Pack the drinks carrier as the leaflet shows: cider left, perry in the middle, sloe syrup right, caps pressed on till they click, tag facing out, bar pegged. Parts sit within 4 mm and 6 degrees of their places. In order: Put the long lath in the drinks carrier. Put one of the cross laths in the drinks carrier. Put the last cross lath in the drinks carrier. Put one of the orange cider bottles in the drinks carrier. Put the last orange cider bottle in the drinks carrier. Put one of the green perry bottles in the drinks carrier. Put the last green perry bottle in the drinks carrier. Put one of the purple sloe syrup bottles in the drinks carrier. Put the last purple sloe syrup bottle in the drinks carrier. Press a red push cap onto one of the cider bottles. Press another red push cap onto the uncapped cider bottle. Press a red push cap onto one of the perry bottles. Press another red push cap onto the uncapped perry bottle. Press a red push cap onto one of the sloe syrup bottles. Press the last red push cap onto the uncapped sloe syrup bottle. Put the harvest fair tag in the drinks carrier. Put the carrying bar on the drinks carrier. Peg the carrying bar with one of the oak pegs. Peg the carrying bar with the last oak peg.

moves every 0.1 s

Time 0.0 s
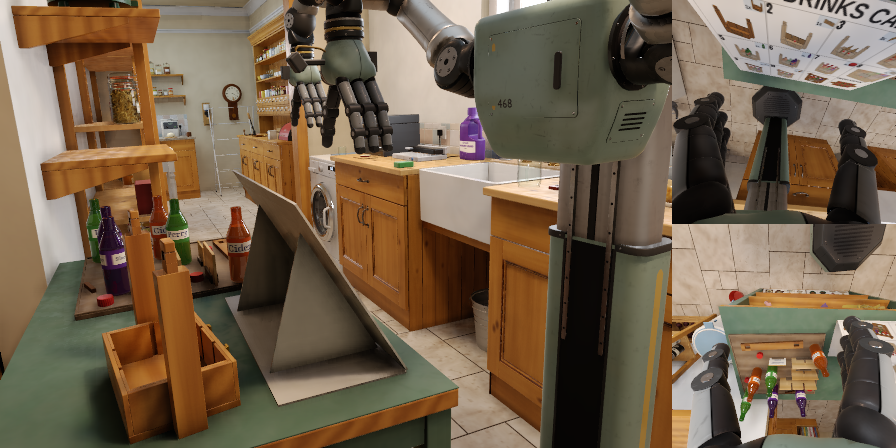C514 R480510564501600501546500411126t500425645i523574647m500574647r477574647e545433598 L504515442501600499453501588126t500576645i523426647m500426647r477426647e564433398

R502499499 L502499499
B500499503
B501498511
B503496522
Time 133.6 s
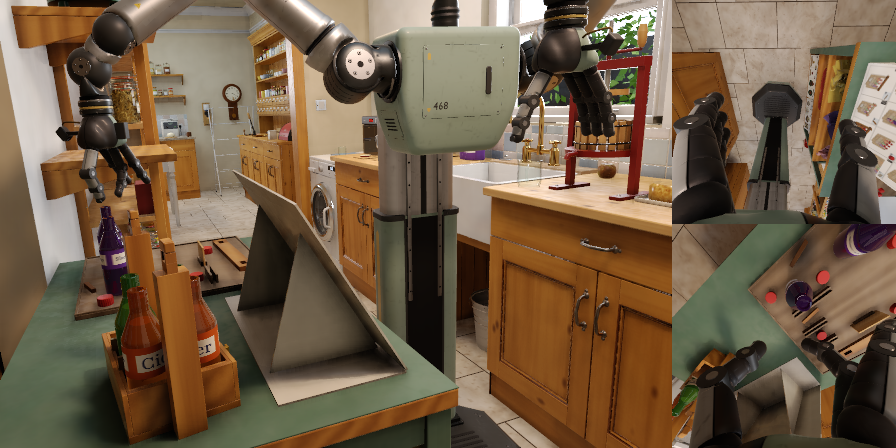C514 R383537490500600500514500599040t500470645i523601631m500528646r477599632e445425524 L586515443501600501404501471126t500576645i523426647m500426647r477426647e640433494

R484510528500490501500
R491514517500494500500
R497517507
R500512502500499501500 L501500501
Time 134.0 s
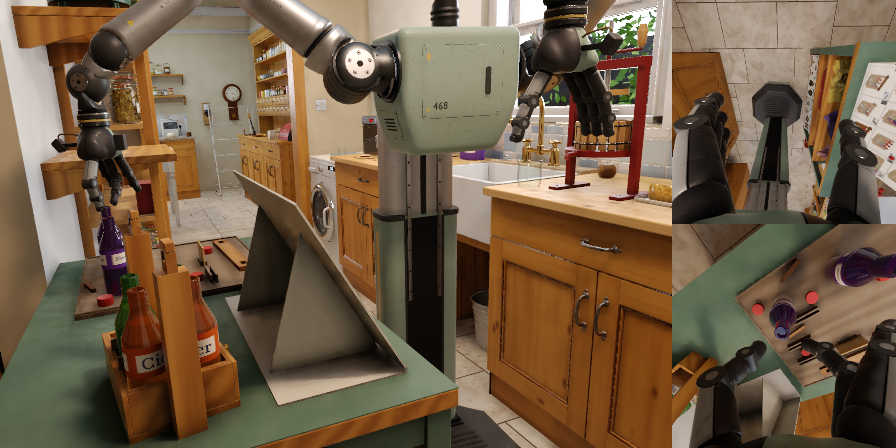C514 R378544498501600500504500600040t500470645i523601631m500528646r477599632e442429525 L586515443501600501404501471126t500576645i523426647m500426647r477426647e640433494

hold
R502499502
hold
hold
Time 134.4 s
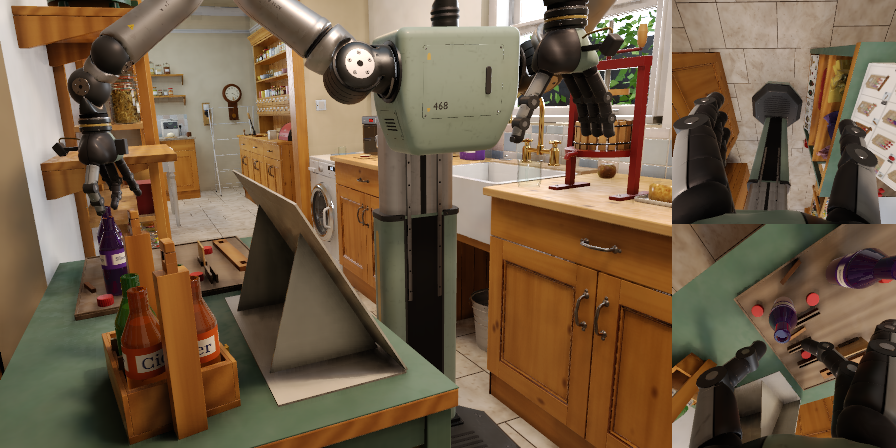C514 R378545498500600500503500600040t500470645i523601631m500528646r477599632e442429525 L586515443501600501404501471126t500576645i523426647m500426647r477426647e640433494

hold
hold
hold
hold
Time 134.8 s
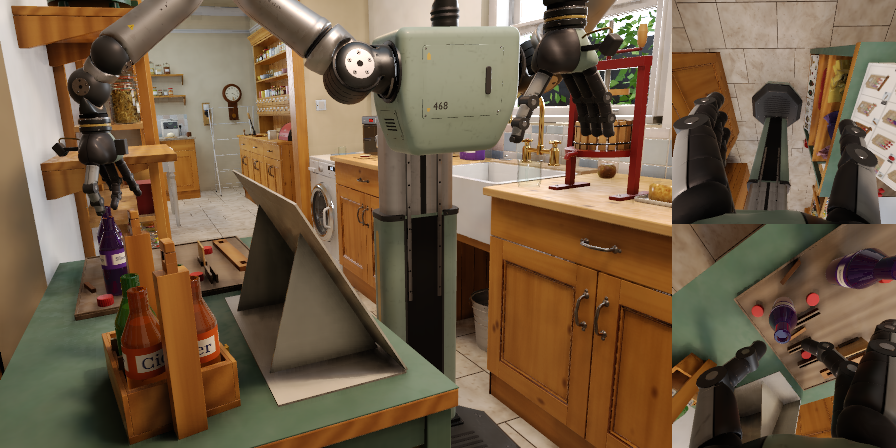C514 R378545498500600500503500600040t500470645i523601631m500528646r477599632e442429525 L586515443501600501404501471126t500576645i523426647m500426647r477426647e640433494

R500504501t500501500i500502498m500499500
R499510500t500504500m500496500
R498515500500501499500
R499516501t500504500m500496500
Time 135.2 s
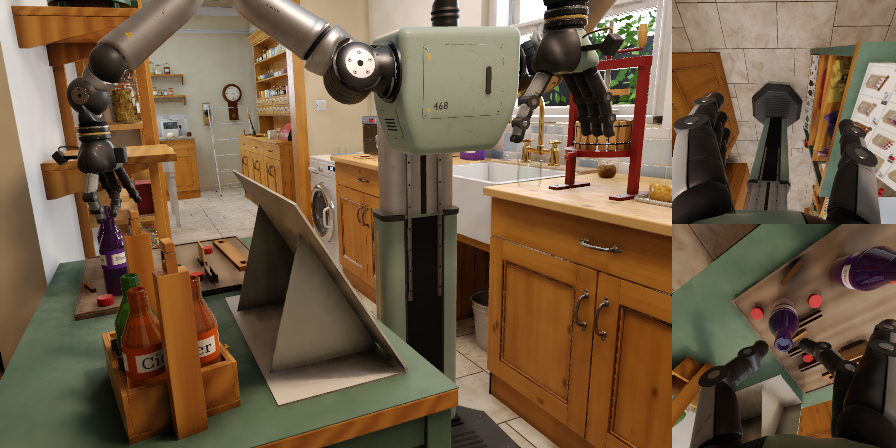C514 R377550497501600500504500600034t500473645i523600632m500525646r477599632e439432524 L586515443501600501404501471126t500576645i523426647m500426647r477426647e640433494

R500514501t500504500m500496500
R501509501t500504500m500496500
R502504502t500504500m500496500
Rt500504500m500496500
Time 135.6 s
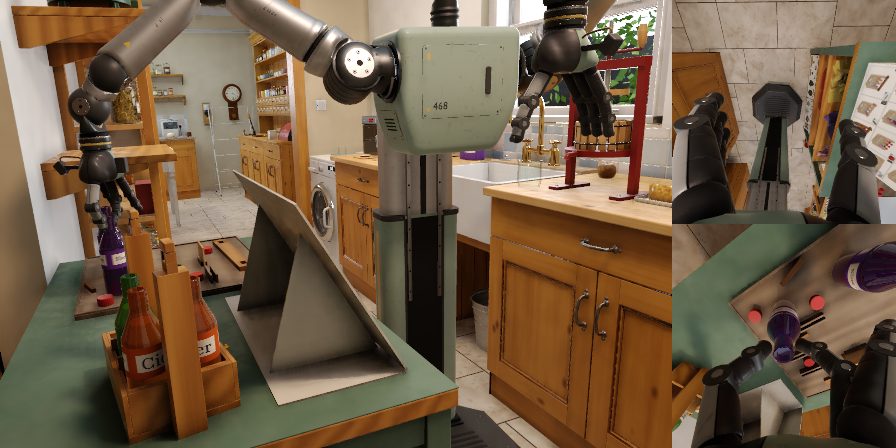C514 R377554498501600500504500600025t500477644i523600632m500520646r477599632e437435523 L586515443501600501404501471126t500576645i523426647m500426647r477426647e640433494

Rt500504500m500496500
R500499501t500504500m500496500
Rt500504500m500496500
Rt500502500m500496499
Rt500508497i500500499m500485494r500501499
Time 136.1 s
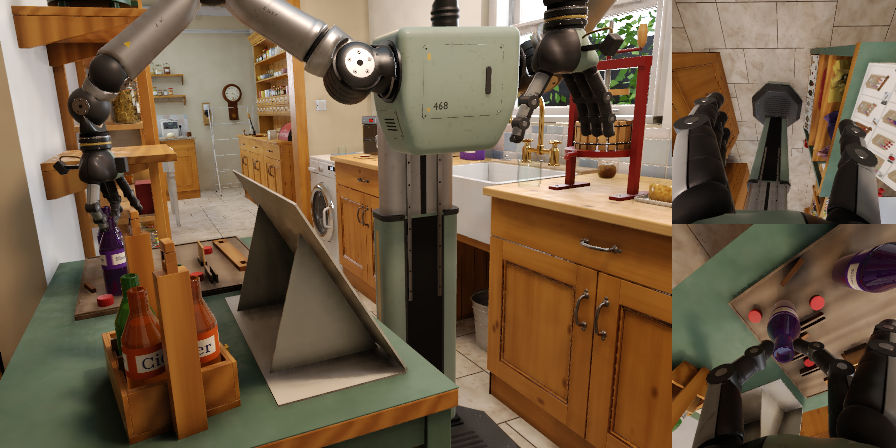C514 R377554497501600500504500600020t500480645i523600632m500518647r477599632e437435523 L586515443501600501404501471126t500576645i523426647m500426647r477426647e640433494

Rt500515494i500497502m500476489r500498502
Rt500518492i500494504m500473487r500495504
Rt500518492i500495504r500494505
R501499501i500497502r500494504
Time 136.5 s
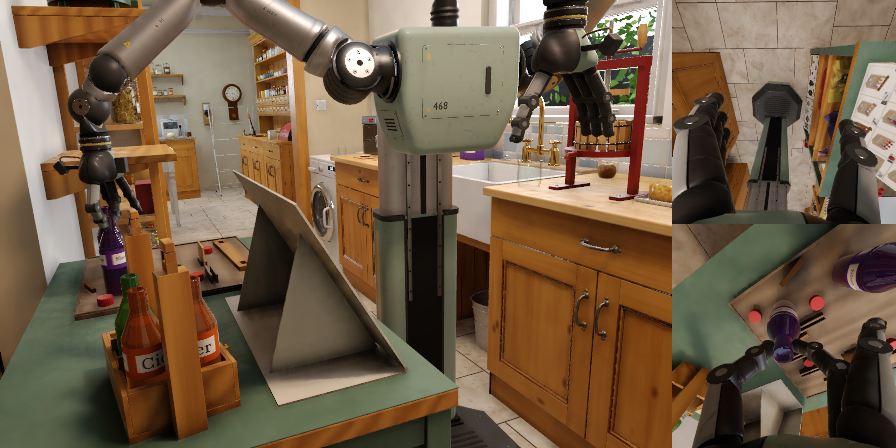C514 R377554498500600500504500600016t500481644i523591639m500516646r477595636e437435523 L586515443501600501404501471126t500576645i523426647m500426647r477426647e640433494

Ri500499501r500495504
R501499501i500499501
R501499500i500498501
hold
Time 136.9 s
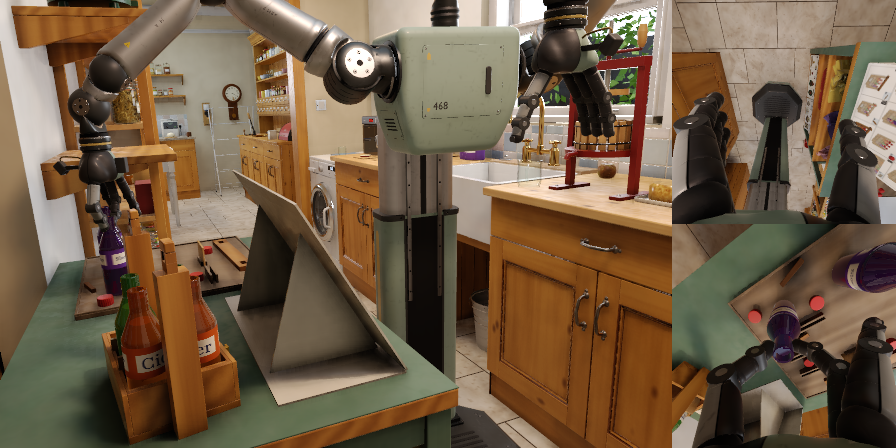C514 R377554497500600500504500600016t500482644i523589640m500516646r477589640e437435523 L586515443501600501404501471126t500576645i523426647m500426647r477426647e640433494

hold
hold
R501496501r500499501
R501491501
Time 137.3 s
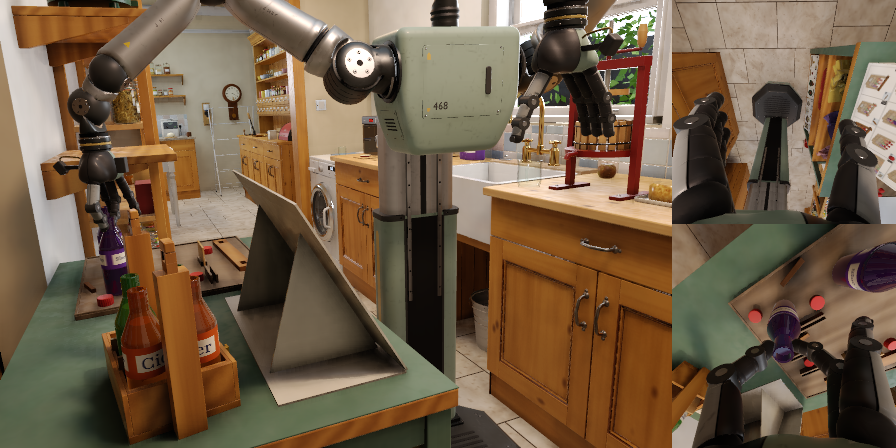C514 R377554497501600500504500600016t500482644i523583643m500516646r477590640e437435523 L586515443501600501404501471126t500576645i523426647m500426647r477426647e640433494

R500485502
R501482502
R502483502
R501486502
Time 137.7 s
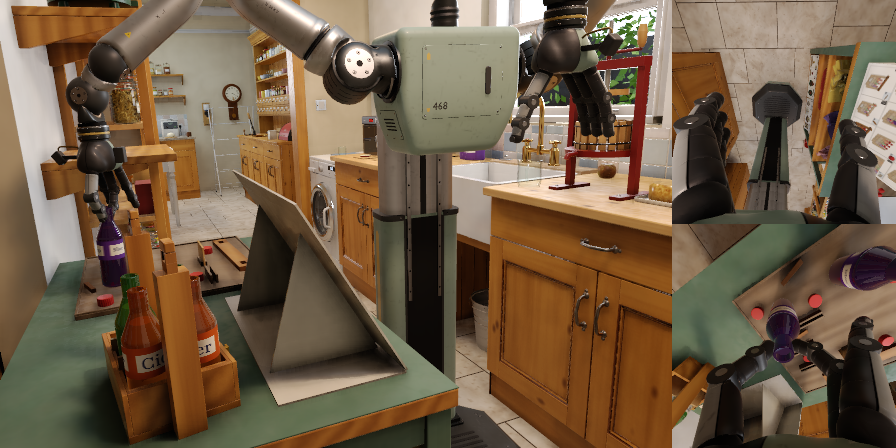C514 R377548497500600500504500600016t500482644i523583644m500516646r477587641e440431524 L586515443501600501404501471126t500576645i523426647m500426647r477426647e640433494

hold
R500497501
hold
hold
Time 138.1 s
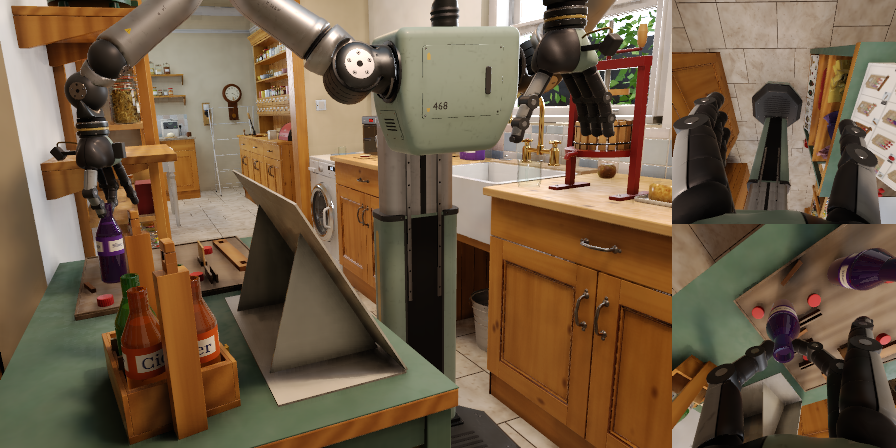C514 R377547497500600500504500600016t500482644i523583644m500516646r477587641e440431524 L585515443501600501404501471126t500576645i523426647m500426647r477426647e640433494

R505495489500497500500
R510492475500493500500
R513490463500490501500
R514489456500488501500
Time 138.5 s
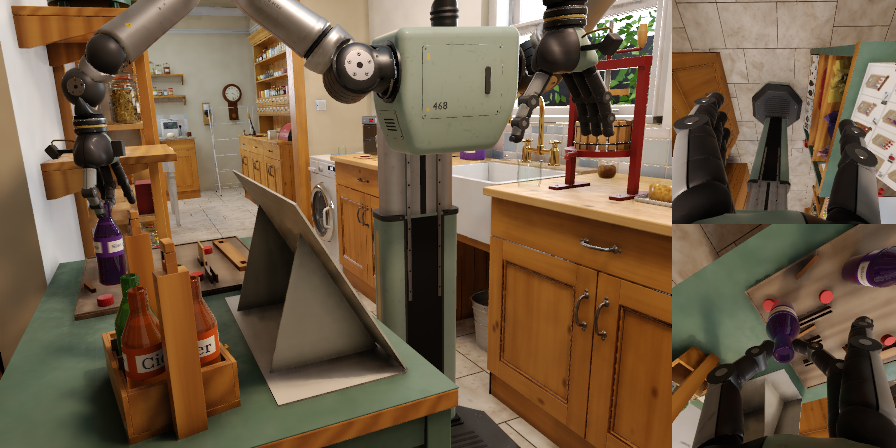C514 R381545487500600501495499600016t500482644i523583644m500516646r477587641e442429519 L586515443501600501404501471126t500576645i523426647m500426647r477426647e640433494

R515489452500486500500
R515489452499485500500
R515489453499485500500
R515488453500484500500
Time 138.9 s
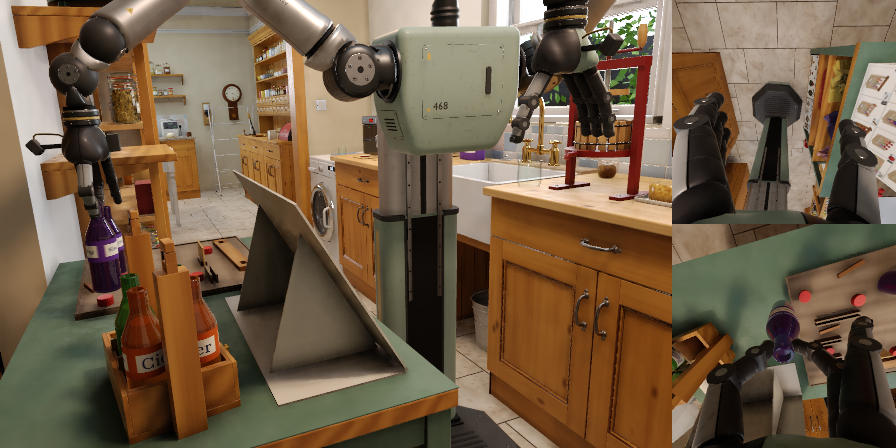C514 R387541466500600500473499596016t500482644i523583644m500516646r477587641e445428508 L586515443501600501404501471126t500576645i523426647m500426647r477426647e640433494

R516489453500483500500
R515489452500483500500
R515488451500483500500
R515488452499483500500
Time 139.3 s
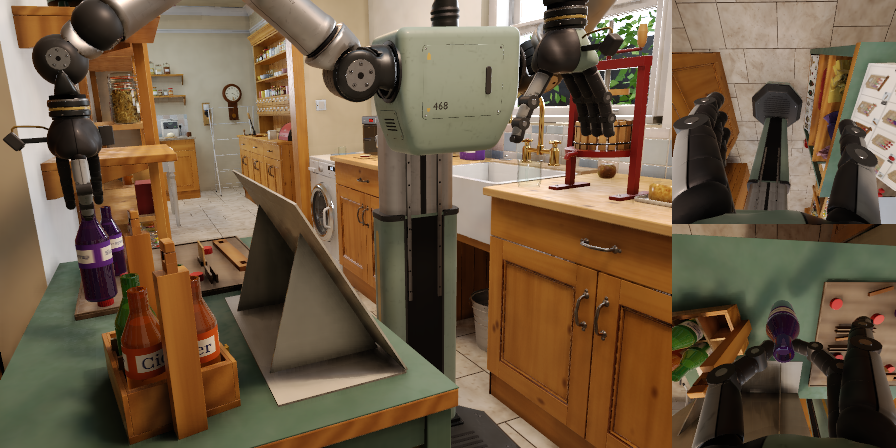C514 R394537444499600502449498586016t500482644i523583644m500516646r477587641e450429495 L586515443501600501404501471126t500576645i523426647m500426647r477426647e640433494

R515488453499483500500
R515488454499484500500
R515488453499484500500
R515488454500485501500
